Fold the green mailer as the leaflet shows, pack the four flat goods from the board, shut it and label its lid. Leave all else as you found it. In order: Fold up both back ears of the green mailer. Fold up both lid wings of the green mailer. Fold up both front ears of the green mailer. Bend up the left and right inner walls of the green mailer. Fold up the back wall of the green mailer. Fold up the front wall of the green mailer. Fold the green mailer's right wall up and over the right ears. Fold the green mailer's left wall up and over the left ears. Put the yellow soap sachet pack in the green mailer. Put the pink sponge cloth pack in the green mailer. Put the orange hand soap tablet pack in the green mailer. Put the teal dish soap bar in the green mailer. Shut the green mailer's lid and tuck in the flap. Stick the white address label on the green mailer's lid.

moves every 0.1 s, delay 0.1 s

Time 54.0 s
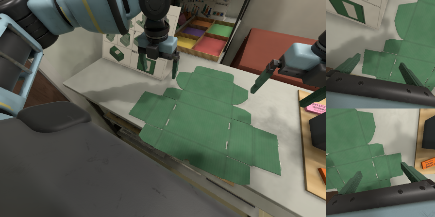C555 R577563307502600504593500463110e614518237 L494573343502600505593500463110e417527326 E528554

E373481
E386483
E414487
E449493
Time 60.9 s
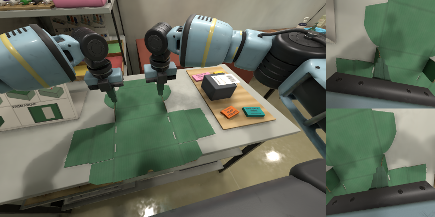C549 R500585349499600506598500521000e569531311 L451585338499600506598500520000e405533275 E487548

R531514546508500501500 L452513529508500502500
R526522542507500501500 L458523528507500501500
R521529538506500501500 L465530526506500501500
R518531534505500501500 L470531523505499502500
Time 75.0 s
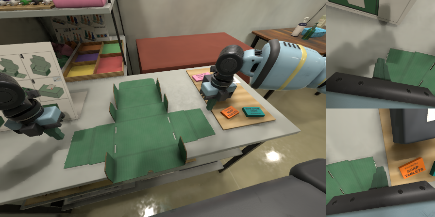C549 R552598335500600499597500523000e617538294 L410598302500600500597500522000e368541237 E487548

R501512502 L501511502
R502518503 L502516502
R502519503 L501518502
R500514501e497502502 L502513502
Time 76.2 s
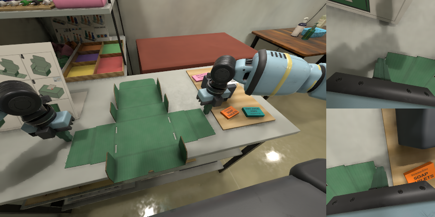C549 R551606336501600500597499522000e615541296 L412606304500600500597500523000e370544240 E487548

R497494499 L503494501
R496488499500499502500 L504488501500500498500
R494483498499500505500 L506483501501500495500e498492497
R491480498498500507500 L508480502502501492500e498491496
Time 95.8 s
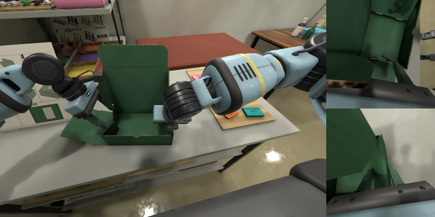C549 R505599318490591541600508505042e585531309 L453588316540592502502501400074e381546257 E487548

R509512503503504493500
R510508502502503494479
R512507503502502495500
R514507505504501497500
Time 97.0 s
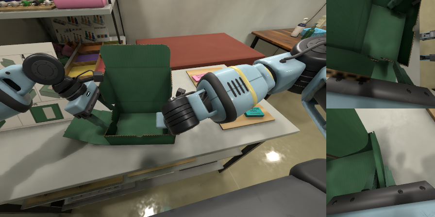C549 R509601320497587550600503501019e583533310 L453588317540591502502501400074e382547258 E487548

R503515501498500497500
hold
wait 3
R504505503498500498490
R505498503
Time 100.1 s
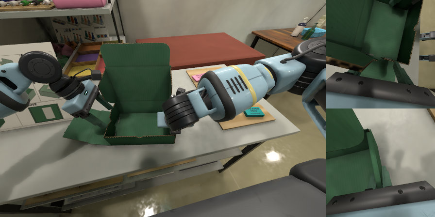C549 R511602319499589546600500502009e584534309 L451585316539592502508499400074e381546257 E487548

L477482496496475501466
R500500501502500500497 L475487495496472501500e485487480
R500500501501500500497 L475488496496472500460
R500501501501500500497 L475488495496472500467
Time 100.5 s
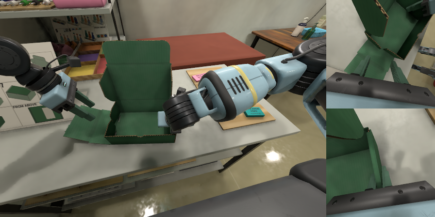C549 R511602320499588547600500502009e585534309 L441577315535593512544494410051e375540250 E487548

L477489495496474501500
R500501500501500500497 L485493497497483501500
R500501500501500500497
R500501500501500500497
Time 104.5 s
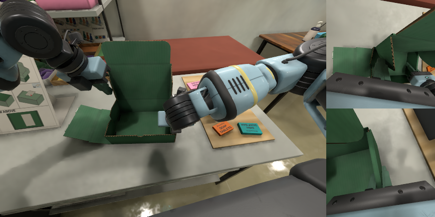C549 R511602320498588547600501502009e585534309 L459566328520592534598483491000e387530261 E487548

L506500502
L482500499
L461501495e474502477
L450504489499501498500
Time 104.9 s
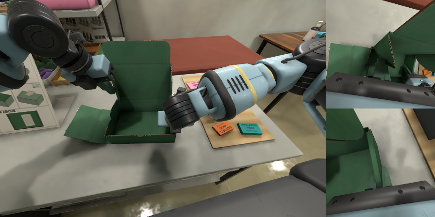C549 R511602320499588547600500502009e585534309 L454567327520592534598481496000e385531260 E487548

L449506485498502497500
L449510483498501497500
L450513482498501497500
L450518483498501496500e475512459
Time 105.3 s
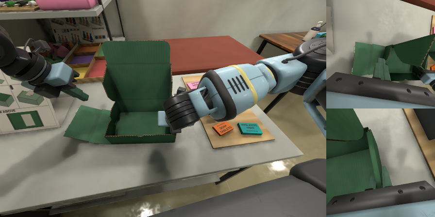C549 R511602320499588547600500502009e585534309 L435570321524592531597477495000e375535248 E487548

L452522485499501496500e479511460
L455527487500501497500
L462533488500501498500
L480539492
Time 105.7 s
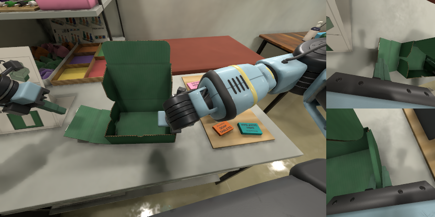C549 R511602320499588547600500502009e585534309 L415580315529591530596471493000e366540232 E487548

L497541497
L503527500
L502509500
hold
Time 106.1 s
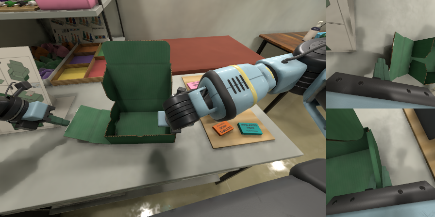C549 R511602320499588547600500502009e585534309 L412594314530591530595471493000e364546227 E487548

hold
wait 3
L499499500
hold
hold
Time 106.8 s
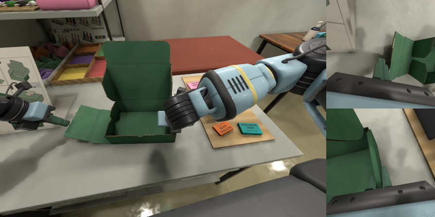C549 R511602320499588547600500502009e585534309 L412593314530591530595471493000e364546227 E487548

hold
L512496501
L523491502
L526483502e504492513
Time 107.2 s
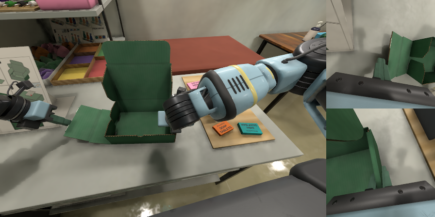C549 R511602320499588547600500502009e585534309 L416592314530591530595471493000e364546228 E487548

L526477501500501499524e504489512
L525475501500502496500
L524477502500503492540
L528483503500504488529
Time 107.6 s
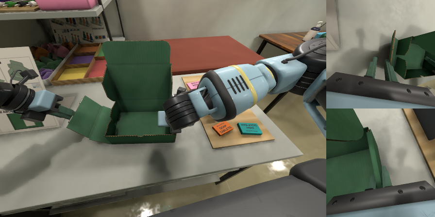C549 R511602320499588547600500502009e585534309 L426582314533589530594468491029e366542233 E487548

L534490504500505484540
L538500505500506482500
L540509506501505482516
L539514504501504486500e507514512
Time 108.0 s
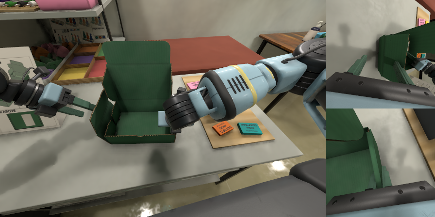C549 R511602320499588547600500502009e585534309 L441579316556579526583446485080e368545237 E487548

L537517502501503490488
L534517497500502495500
L528514493
L518511494500499507500
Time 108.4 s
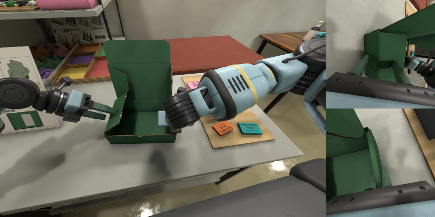C549 R511602320499588547600500502009e585534309 L456585316567570525574436482067e371551241 E487548

L509508498500497513500
L504506501501495516500
L503506502501494518500
L503509502501494519500
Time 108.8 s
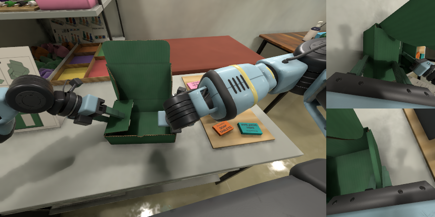C549 R511602320498588547600500503009e585534309 L460588315549582529587453486068e375547249 E487548

L503512503502493520497e518484524
L501514503503493520500
L499514504504493519492
R500500500 L497516504504494515500
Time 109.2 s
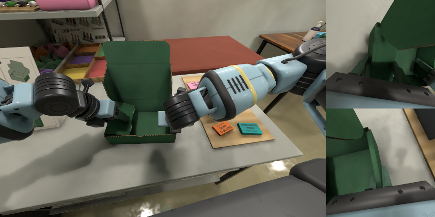C549 R511603320499589546600500502009e585534309 L460593317524590535597477493061e380542256 E487548

L497517505504495511490
L494518505504496509485
L494517504504497507476
L493512502502498505500
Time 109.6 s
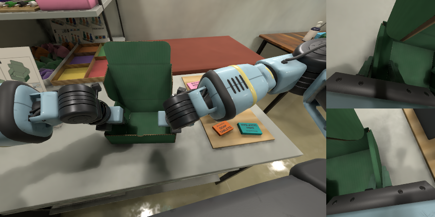C549 R511603320499589546600500502009e585534309 L458599319505590542600495500038e386542261 E487548

L494507501501499503490
L493504502502499502473
L491502503504499502500
L492502503504499501500
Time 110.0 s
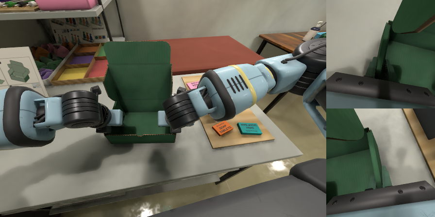C549 R511603320499589546600500501009e585534309 L455600319500589546600499502020e386543262 E487548

Le499498499
L499506501
L499509501500499500497
L499514501
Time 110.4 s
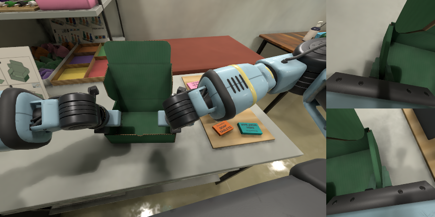C549 R511602320499589546600500501009e585534309 L454600319499588548600500502009e385542261 E487548

L499518500
L499518500499499500507
L499514500499499500514
hold
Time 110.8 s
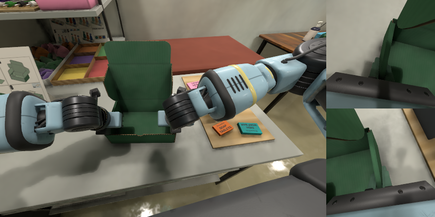C549 R511602320499589546600500501009e585534309 L454602319499588547600500502023e385544261 E487548

L499509502501499501488
hold
hold
hold
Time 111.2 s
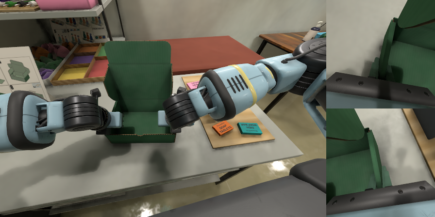C549 R511602320499589546600500501009e585534309 L454602319499588547600500502011e385544261 E487548

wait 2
R500497503501499500519 L500496500501500500517
R502492504501500500521 L501482497501501500519
R502476493 L502465488e495480495
R502460480501500501506 L501456479502501500506
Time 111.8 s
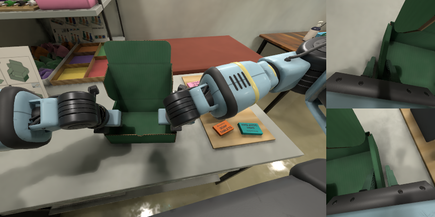C549 R512600321500588547600500501030e586533308 L455597318499588547600500501030e385542260 E487548

R507453475500499500500e507471493 L500460481501508500500
R516458478498499499508e516473490 L500470487499516501507
R535473492496498499500e542486483 L501482495499522501500
R553489507495497500506e565501473 L500491501499525501507
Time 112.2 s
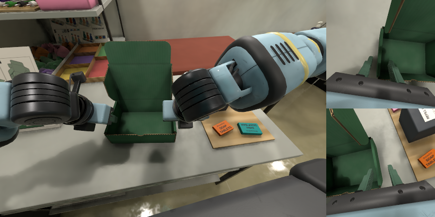C549 R517581312499589546600500503041e590522306 L455582311506588547599501485044e381533256 E487548

R558498524494496500500 L500496503499527501500
R552501537495496499506 L501497503499527501507
R546502546495497499500 L499499504499527500500
R543502550496498499505 L498499504498527500507
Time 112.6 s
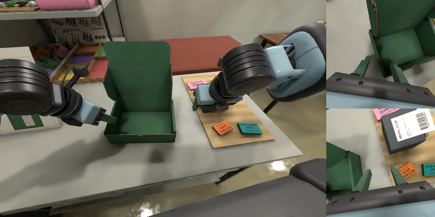C549 R542580326496592538600500509053e620528290 L455580312525589539582502443058e376534249 E487548

R541502552496498499500e518506485 L499499504499527501500
R541502552496497499505 L499499503499527501507
R540501552497497499500 L498500503499527501500e502502503
R539502552497497499505 L498500503499527501507
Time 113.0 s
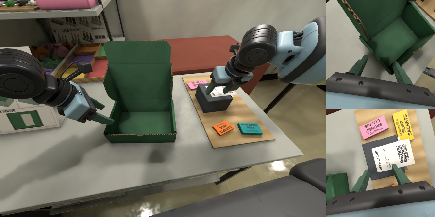C549 R558581346496595532599500512063e625530286 L454580313536590526558501418072e375536249 E487548

R539502552496497500500 L499499502499527501500
R538502552496497500506 L498499502499527501507
R537501550497497499500 L497499503500526501500
R535501547498498499500e478499519 L498499503499524501500
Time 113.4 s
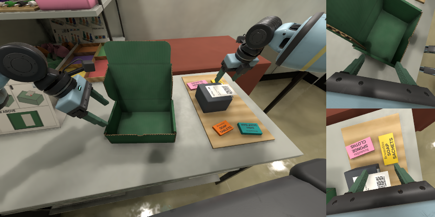C549 R578582371495597526599501517074e621532290 L453579314542591507516500401086e379538254 E487548

R523501531499499499500 L499500501499516501500
R508500512500499499500 L499500500500507500500
hold
R498499500
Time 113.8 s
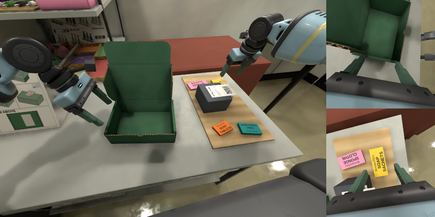C549 R584582378495597524598501518074e617532294 L452579315542591500501500400086e380539256 E487548

hold
R499501501
R497514503498500500500
R495531506496500499500
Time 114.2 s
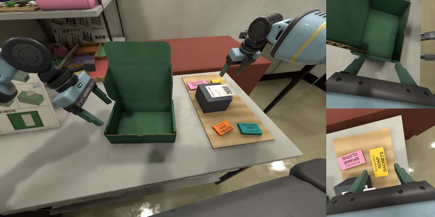C549 R583584379495597523598501518074e616533295 L453579315542591500501500400086e380539256 E487548

R494542508494501499500
R494542509494501499500
R495532506
R498520502e495506503
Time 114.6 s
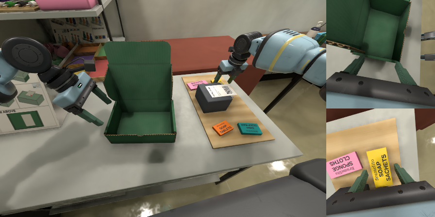C549 R581601382496599516598501518074e608540300 L453579315542591500501500400086e380539256 E487548

R500509499500500500500
hold
R500500500
R500500500500500500476
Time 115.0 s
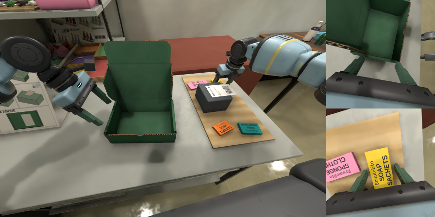C549 R581603382496599516598501518074e607540301 L453579315542591500501500400086e380538256 E487548

hold
R500500500
hold
R500498500
R500493501
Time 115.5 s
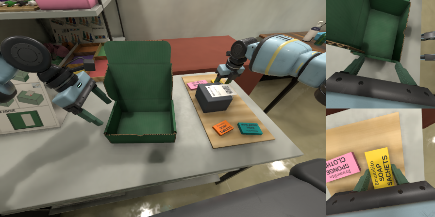C549 R581603382496599516598501518057e607540300 L453579315542591500501500400086e380538256 E487548

R500482501500500500490
R500468501
R501458500
R501454501e498479499
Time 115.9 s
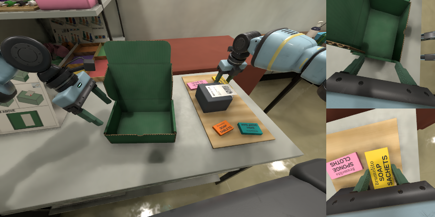C549 R581595382496599516598501518057e607537300 L453579315542591500501500400086e380538256 E487548

R501461501
R500479500
R500495500
hold
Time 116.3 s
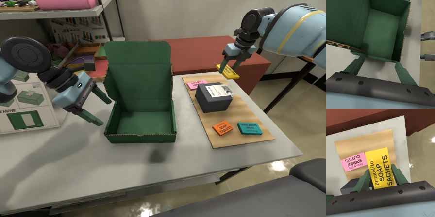C549 R581580382496599516598501518057e607530300 L453579315542591500501500400086e380538256 E487548

R500500500
R495500493 L500500500
R484499477500501500500
R474499462500503500500
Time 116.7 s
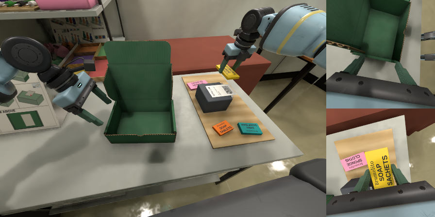C549 R580580381497599516598501518057e607530300 L453579315542591500501500400086e380538256 E487548

R468498453500503500500
R465499449499503500500e518495486
R463500445499503500500e514493488
R462499443499504500500e510495491
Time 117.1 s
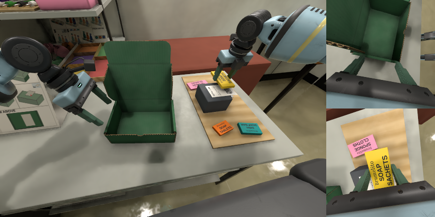C549 R567580363498599517599500513057e617529293 L453579315542591500501500400086e380539256 E487548

R463499443499504500500e505495495
R463499443499504500500e500494499
R463499444499503501500e494493503
R462500445499503501500e488492507
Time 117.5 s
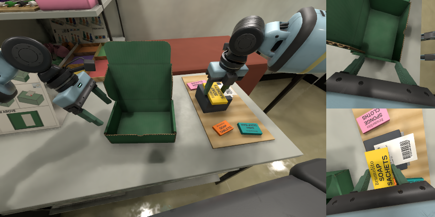C549 R551580339499599517600500508057e619527291 L453579315542591500501500400086e380539256 E487548

R458500448499503500500
R453500453499503500500
R446499463499503500500
R439500474e440487526
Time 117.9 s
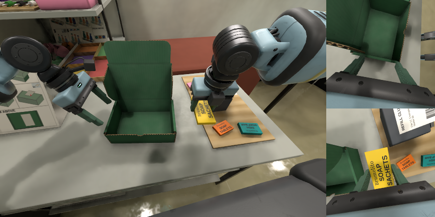C549 R533579317499599517600500503057e610523296 L453579315542591500501500400086e380538256 E487548

R434501486e434488523
R433501496e434494518
R433501501e433498512
R434500502e434499506
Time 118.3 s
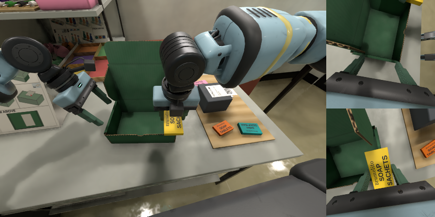C549 R502580310500599516600500501057e575518308 L453579315542591500501500400086e381539256 E487548

R440503510e440504502
R448507522501500501500e451510500
R463518527e465515500
R478529525e477519501
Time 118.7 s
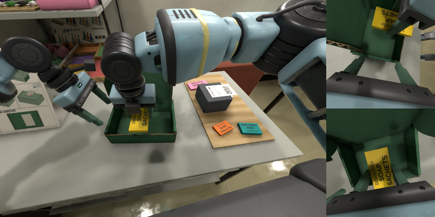C549 R480581314500599516600500501057e557520308 L453579315542591500501500400086e381539256 E487548

R489540517e488524503
R496547508e493525503
R500539502
R501524500
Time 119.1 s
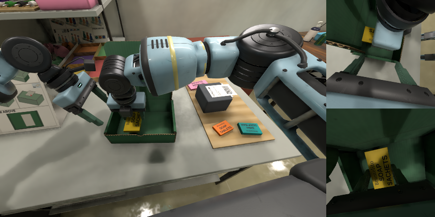C549 R473597321500599516600500501057e550530309 L453579315542591500501500400086e380539256 E487548

R501509500
R501503500
hold
hold
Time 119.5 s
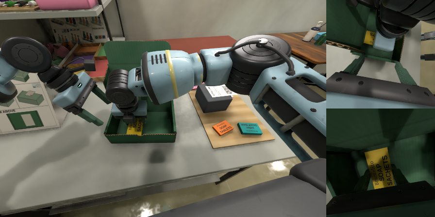C549 R474604321499599516600501501057e550533309 L453579315542591500501500400086e380539256 E487548

hold
hold
hold
R500499499
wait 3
R500499500500500500514
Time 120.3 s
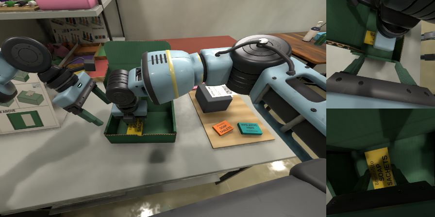C549 R474604321499599516600500501057e550533309 L453579315542591500501500400086e380539256 E487548

R500496499500500500512
R500480495
R501463491
R506453488500501500500e507473497
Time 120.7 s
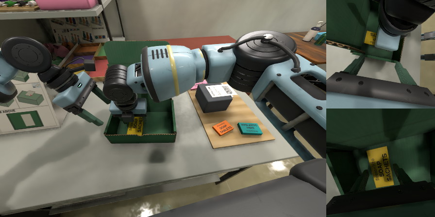C549 R474595319499599516600501501069e551529309 L453579315542591500501500400086e380539256 E487548

R514455487500502499500e515472497
R533469490500505499500e530478499
R551485494500508499500e546488501
R561495496500510500500e555492499
